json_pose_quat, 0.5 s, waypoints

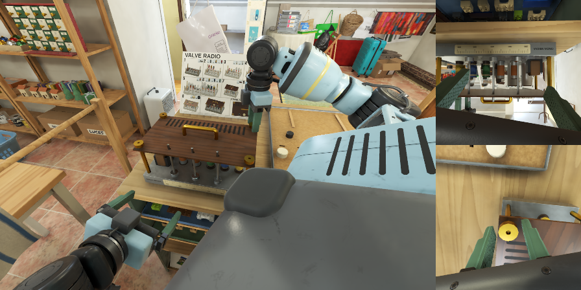R 348 -535 1005, -1 0 -100, -68 74 1, 39. L 411 -170 955, 33 -83 -45, 94 26 20, 110. Base. Head -55 40. Camera 160 -70 1327, 44 -63 -64, -82 -57 0
{"right": {"position": [0.348, -0.535, 1.005], "rotation": [0.005, 0.363, -0.932, -0.001], "gripper": 0.039}, "left": {"position": [0.411, -0.170, 0.955], "rotation": [0.464, 0.557, 0.645, -0.243], "gripper": 0.110}, "base": [0.000, 0.000, 0.000], "head": [-0.960, 0.697]}

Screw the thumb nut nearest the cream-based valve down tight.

{"right": {"rotation": [0.005, 0.362, -0.932, -0.001], "gripper": 0.033}, "head": [-0.958, 0.697]}
